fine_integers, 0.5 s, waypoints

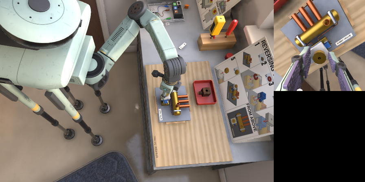R 580 -14 105, 0 0 -100, -37 -93 0, 41. Base. Camera 510 -438 1053, -7 39 -92, 98 17 0
58026,-1416,10458,-30846,5873,-53,4127,0,0,0

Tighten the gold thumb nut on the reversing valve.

57965,-1437,10469,-30621,-6975,-32,4130,-7,8,3
